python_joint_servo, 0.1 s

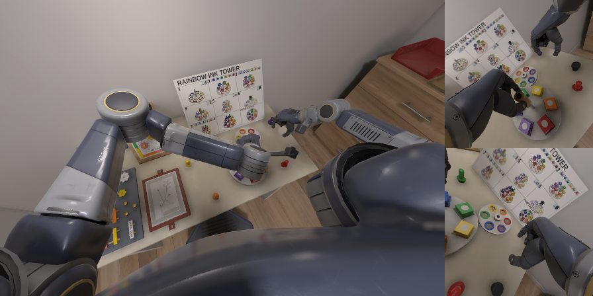R joints 94 80 -107 101 91 -40 -23, 422 -377 110, 0 0 -100, 91 42 0, 30, tips 15 15 124, 15 78 125, 6 43 74, -10 40 66, -21 39 59. L joints -20 84 -104 95 40 -80 117, 327 -209 144, 1 -20 -98, -97 23 -5, 10, tips 15 -28 124, 15 -62 126, 7 -45 63, -10 -43 56, -22 -42 51. Torso joints 613. Base. Head -15 60. Camera 97 -20 658, 48 -13 -87, -26 -96 0
right.servo_j([1.649, 1.402, -1.867, 1.762, 1.588, -0.698, -0.406])
right.gripper.move(0.030)
right.move_thumb(0.015, 0.015, 0.124)
right.move_index(0.015, 0.078, 0.125)
right.move_middle(0.006, 0.043, 0.074)
right.move_ring(-0.010, 0.040, 0.066)
right.move_little(-0.021, 0.039, 0.059)
left.servo_j([-0.352, 1.466, -1.822, 1.662, 0.704, -1.397, 2.034])
left.gripper.move(0.010)
left.move_thumb(0.015, -0.028, 0.124)
left.move_index(0.015, -0.062, 0.126)
left.move_middle(0.007, -0.045, 0.063)
left.move_ring(-0.010, -0.043, 0.056)
left.move_little(-0.022, -0.042, 0.051)
torso.move(0.613)
base.move(0.000, 0.000, 0.000)
head.move(-0.268, 1.047)

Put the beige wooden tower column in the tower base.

right.servo_j([1.650, 1.403, -1.866, 1.764, 1.588, -0.699, -0.406])
left.servo_j([-0.362, 1.410, -1.880, 1.625, 0.642, -1.353, 2.070])
left.gripper.move(0.000)
left.move_thumb(0.016, -0.043, 0.121)
left.move_index(0.017, -0.048, 0.121)
left.move_middle(0.007, -0.045, 0.062)
left.move_ring(-0.011, -0.044, 0.055)
left.move_little(-0.021, -0.041, 0.051)
torso.move(0.612)
head.move(-0.267, 1.046)
